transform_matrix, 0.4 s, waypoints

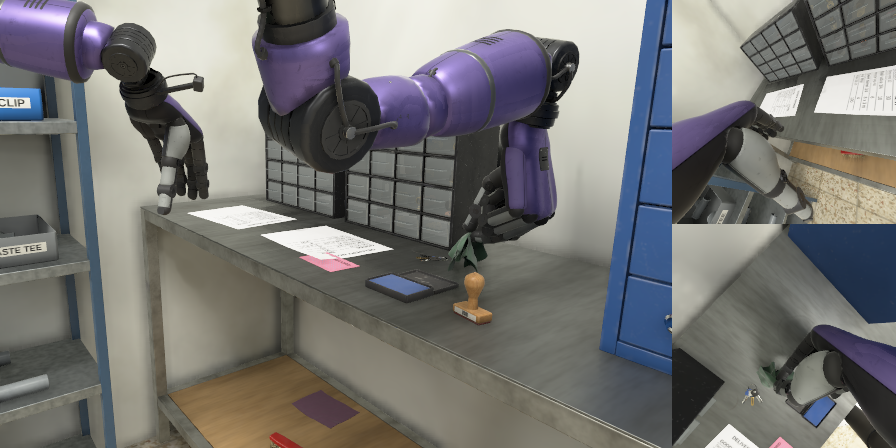R 691 -670 976, 48 57 -67, -42 -51 -75, 0, tips 27 73 216, 29 97 217, 12 79 110, -18 75 98, -39 74 89. L 764 -26 1007, 0 0 -100, -100 0 0, 168, tips 26 19 216, 37 -182 218, 7 -183 219, -22 -184 213, -49 -181 180. Camera -349 -502 1207, 97 11 -22, 11 -99 1
right matrix: 0.770 -0.424 0.476 0.691 -0.638 -0.514 0.573 -0.670 0.002 -0.746 -0.666 0.976; gripper: 0.000; thumb: 0.027 0.073 0.216; index: 0.029 0.097 0.217; middle: 0.012 0.079 0.110; ring: -0.018 0.075 0.098; little: -0.039 0.074 0.089
left matrix: 0.001 -1.000 0.000 0.764 -1.000 -0.001 -0.001 -0.026 0.001 0.000 -1.000 1.007; gripper: 0.168; thumb: 0.026 0.019 0.216; index: 0.037 -0.182 0.218; middle: 0.007 -0.183 0.219; ring: -0.022 -0.184 0.213; little: -0.049 -0.181 0.180

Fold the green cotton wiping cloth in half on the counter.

right matrix: 0.771 -0.449 0.452 0.665 -0.637 -0.544 0.546 -0.701 0.000 -0.709 -0.705 0.968; thumb: 0.028 0.088 0.210; index: 0.031 0.083 0.212; ring: -0.018 0.076 0.098; little: -0.038 0.073 0.089
